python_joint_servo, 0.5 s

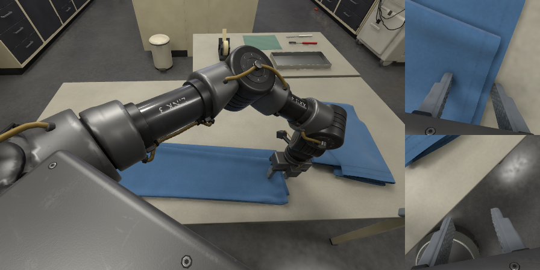R joints 109 55 -120 123 -67 -12 -25, 484 -363 140, 26 -1 -97, 0 -100 1, 50. L joints 89 -16 -121 64 -66 14 24, 507 -48 15, -4 7 -100, 52 -85 -8, 53. Torso joints 737. Base. Head 30 52. Camera 115 37 626, 53 31 -79, 50 -87 0
right.servo_j([1.908, 0.959, -2.090, 2.140, -1.161, -0.204, -0.444])
right.gripper.move(0.050)
left.servo_j([1.553, -0.285, -2.110, 1.123, -1.149, 0.239, 0.426])
left.gripper.move(0.053)
torso.move(0.737)
base.move(0.000, 0.000, 0.000)
head.move(0.523, 0.906)

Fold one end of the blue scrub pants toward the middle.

left.servo_j([1.548, -0.289, -2.119, 1.110, -1.165, 0.261, 0.415])
left.gripper.move(0.041)
